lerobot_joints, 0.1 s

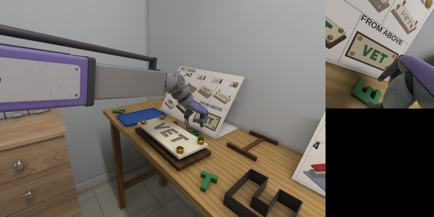R joints -13 80 225 -28 -50 49, 841 123 58, 3 0 -100, 92 -40 2, 27, tips 15 15 122, 15 77 123, 6 36 87, -9 31 78, -18 32 70. Torso joints 701. Base. Camera 306 -305 391, 59 73 -36, 78 -62 2
{"j1.pos": -12.7, "j2.pos": 79.8, "j3.pos": 224.6, "j4.pos": -27.7, "j5.pos": -50.4, "j6.pos": 48.6, "grip.pos": 29, "thumb_x.pos": 15.0, "thumb_y.pos": 14.6, "thumb_z.pos": 122.2, "index_x.pos": 15.1, "index_y.pos": 77.3, "index_z.pos": 123.2, "middle_x.pos": 6.3, "middle_y.pos": 36.1, "middle_z.pos": 86.6, "ring_x.pos": -8.7, "ring_y.pos": 31.1, "ring_z.pos": 78.3, "little_x.pos": -18.0, "little_y.pos": 32.1, "little_z.pos": 70.1, "t1.pos": 700.5, "forward.pos": 0.0, "left.pos": 0.0, "turn_left.pos": 0.0}

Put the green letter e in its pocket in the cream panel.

{"j1.pos": -12.6, "j2.pos": 79.9, "j3.pos": 231.4, "j4.pos": -26.6, "j5.pos": -51.4, "j6.pos": 46.7, "grip.pos": 29, "thumb_x.pos": 15.1, "thumb_y.pos": 15.8, "thumb_z.pos": 122.1, "index_x.pos": 15.4, "index_y.pos": 79.9, "index_z.pos": 123.0, "middle_x.pos": 6.2, "middle_y.pos": 36.2, "middle_z.pos": 86.4, "ring_x.pos": -9.1, "ring_y.pos": 30.7, "ring_z.pos": 77.9, "little_x.pos": -17.4, "little_y.pos": 32.5, "little_z.pos": 70.9, "t1.pos": 700.5, "forward.pos": -0.1, "left.pos": 0.1, "turn_left.pos": 0.0}
